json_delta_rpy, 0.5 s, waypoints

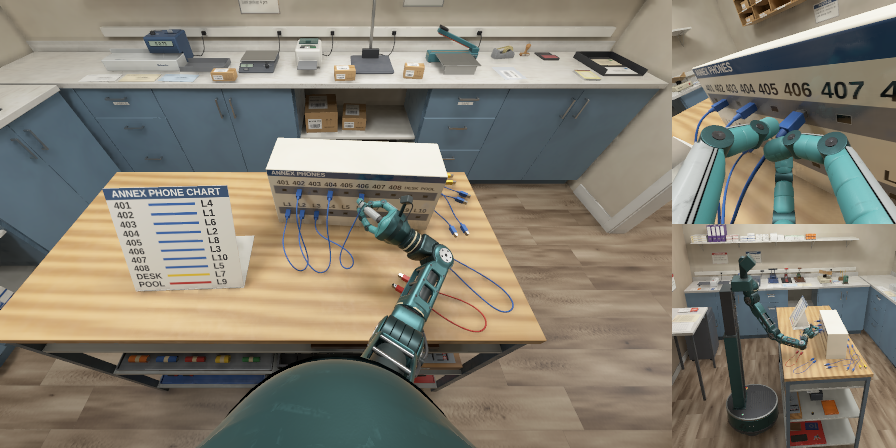R 629 -79 156, 81 59 -5, 38 -58 -72, 17, tips 0 -14 153, -10 -5 134, -22 13 152. Base. Head 0 50. Camera 107 0 688, 64 0 -77, 0 -100 0

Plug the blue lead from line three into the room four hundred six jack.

{"arm": {"grip": 0.00, "thumb": {"thumb_x": 0.0, "thumb_y": 6.9, "thumb_z": -0.3}, "index": {"index_x": -0.1, "index_y": 0.6, "index_z": 0.5}, "middle": {"middle_x": 17.3, "middle_y": -9.7, "middle_z": -3.9}}}
